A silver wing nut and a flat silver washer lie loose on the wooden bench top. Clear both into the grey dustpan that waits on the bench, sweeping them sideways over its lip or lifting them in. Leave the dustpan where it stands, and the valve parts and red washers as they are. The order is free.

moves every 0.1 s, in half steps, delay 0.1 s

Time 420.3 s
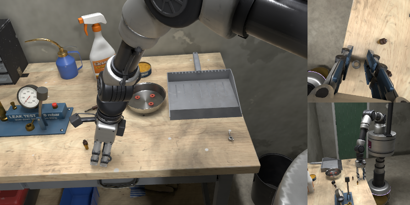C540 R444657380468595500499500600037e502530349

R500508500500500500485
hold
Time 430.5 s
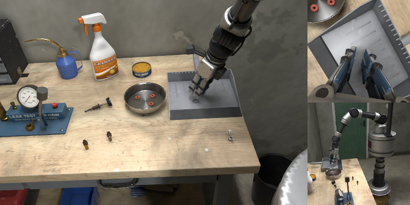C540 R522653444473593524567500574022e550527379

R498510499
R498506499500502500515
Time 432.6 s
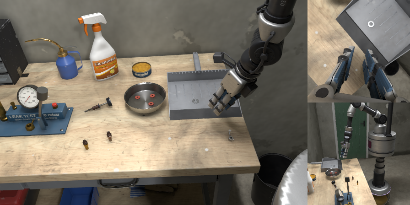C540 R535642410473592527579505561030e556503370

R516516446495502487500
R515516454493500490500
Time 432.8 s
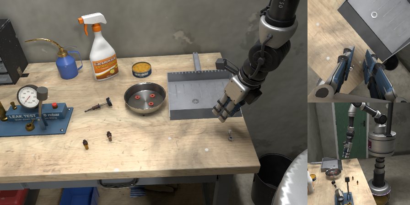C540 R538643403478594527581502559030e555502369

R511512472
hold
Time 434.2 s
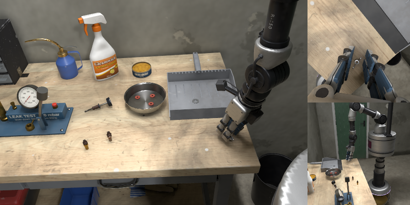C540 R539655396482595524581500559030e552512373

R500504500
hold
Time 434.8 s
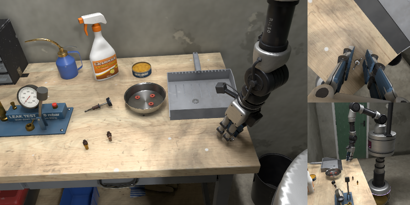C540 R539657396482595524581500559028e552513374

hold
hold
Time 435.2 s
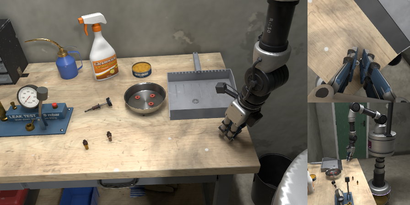C540 R539657396482595524581500559014e552513374

hold
hold
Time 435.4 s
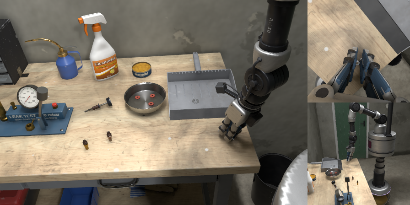C540 R539657396482595524581500559013e552513374

R500494500
R500484500
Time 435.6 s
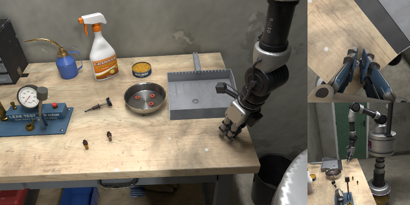C540 R539657396482595524581500559013e552513374

R500470500
R500460500
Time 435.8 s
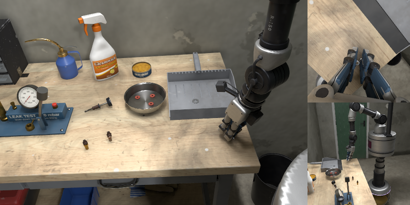C540 R539655396482595524581500559013e552512374

R500454500
R500458500
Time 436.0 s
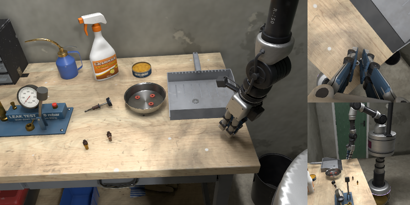C540 R539650396482595524581500559013e552508372

R500472500
hold
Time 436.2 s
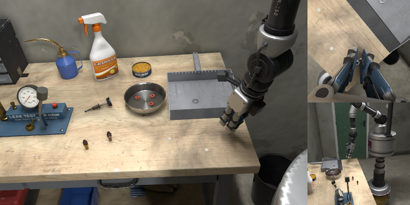C540 R539646396482595524581500559013e553504369

hold
hold
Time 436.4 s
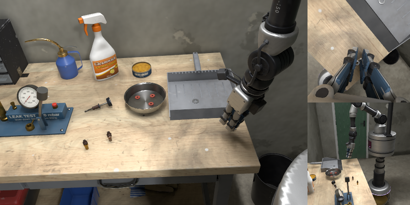C540 R539645396482595524581500559013e553503369

R500498515501500503500
R499494530501502507500
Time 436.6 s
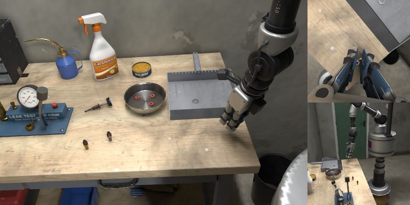C540 R539645396482595524581500559013e553503369

R498492547502502510500
R497490558503502512500
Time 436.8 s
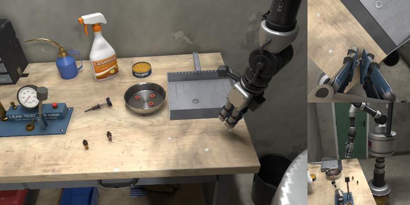C540 R539645400480595525581502558013e554503369

R496490571505500513500
R495492577503498512500
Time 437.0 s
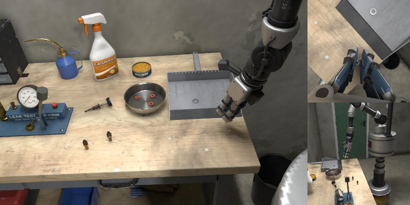C540 R539644406476593526581505558013e557504370

R494494579503494508500
R494494579504494506500
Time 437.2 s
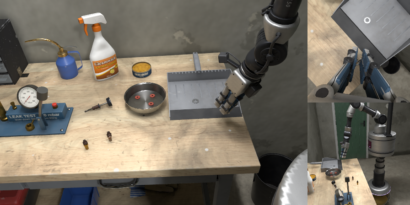C540 R538643414471592526580508559013e559505371

R492498580504492502500
R490502579503492499500
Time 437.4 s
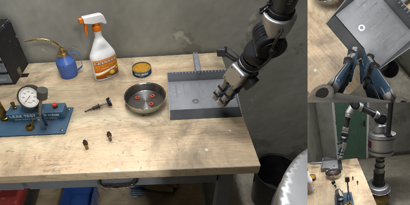C540 R537643422469591527579509561013e560508373

R488510578503492495500
R489516576504492491500
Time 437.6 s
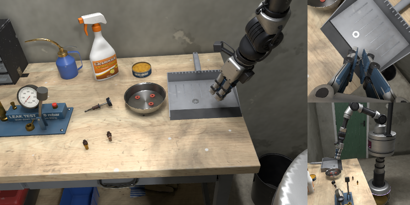C540 R536643430469592526577508564013e560511374

R490526566505492489500
R491534553503492488500
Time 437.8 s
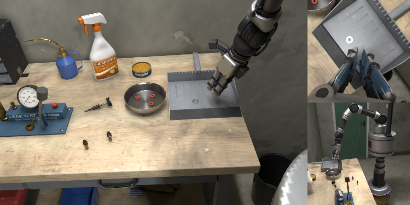C540 R535646438472592526575504566013e559516376

R493538534
R497536521502498496500
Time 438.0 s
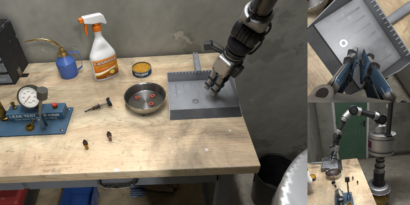C540 R534650443475593526573501568013e558521378

R499528506
R499518502
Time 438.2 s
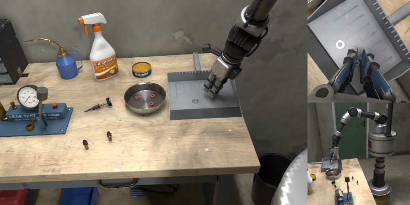C540 R534653444475593526573500568013e557526379

R500510500
R500504500500500500515
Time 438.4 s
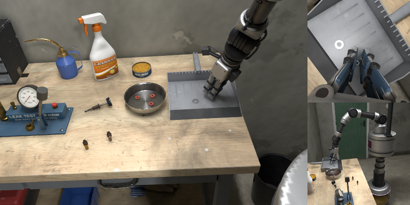C540 R534655444475593526573500568013e557528380

hold
hold
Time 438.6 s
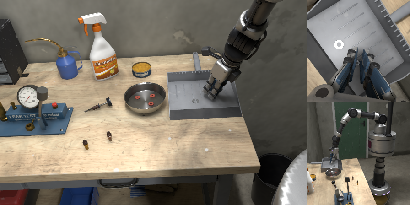C540 R534655444475593526573500568015e557528380

hold
hold
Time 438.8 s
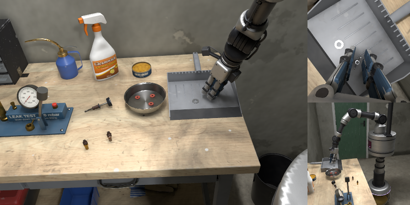C540 R534655444475593526573500568028e557528380

hold
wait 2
R500482500
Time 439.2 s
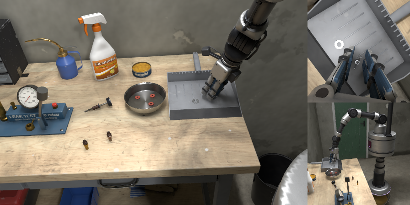C540 R534655444475593526573500568028e557528380

R502462496
R502440490
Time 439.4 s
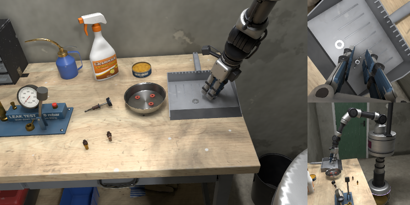C540 R534653444475593526573500568028e557527380

R505430480500498500540
R506420468501496498540
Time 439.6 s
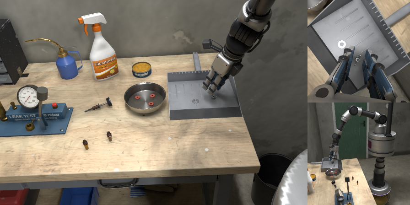C540 R534646443475593527573500568028e557522378

R510416454501494498540
R512420440501492498540
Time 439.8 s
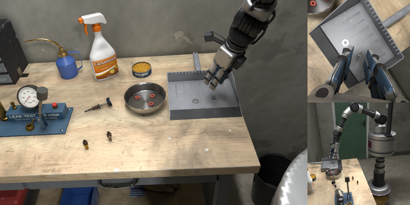C540 R535638439475593527572499570037e558514375

R514430432499492497539
R514446427497492497500
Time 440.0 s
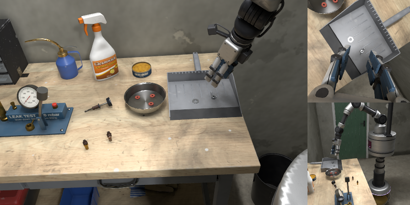C540 R536630433475593527570498572054e559504371

R516458428495494497500
R513474438494496499500
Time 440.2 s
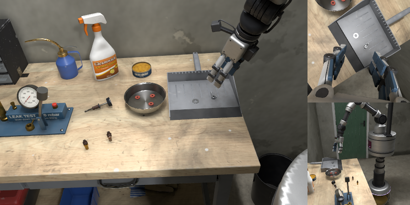C540 R538624426475594525568498573072e560497366

R511486452494498499500
R506496472
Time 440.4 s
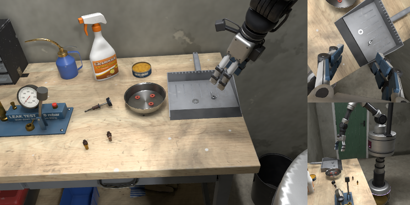C540 R539621420475594524567499574080e561492362

hold
R501502498498500499500
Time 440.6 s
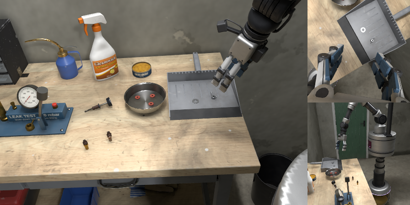C540 R540621418476594523567500574080e561490361

hold
hold
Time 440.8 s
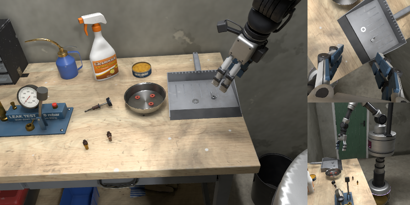C540 R540621418476594522567500574080e561490361

hold
hold
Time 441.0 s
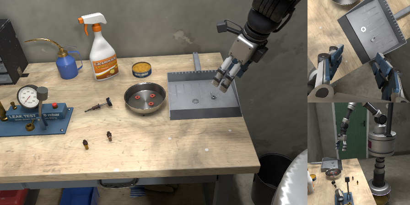C540 R540621418476595522567500574080e561490361

hold
hold
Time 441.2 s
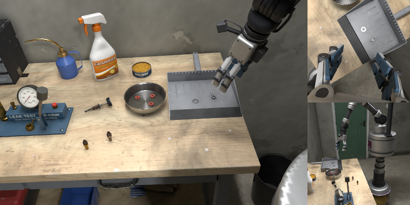C540 R540621417476595522567500574080e561490361

hold
hold
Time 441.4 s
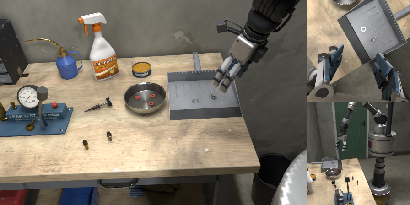C540 R540621418476595522567500574080e561490361

hold
hold
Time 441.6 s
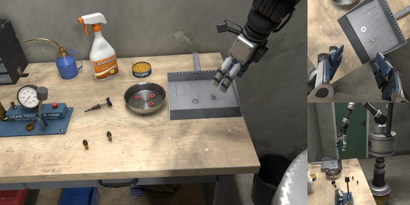C540 R540621417476595522567500574080e561490361

done
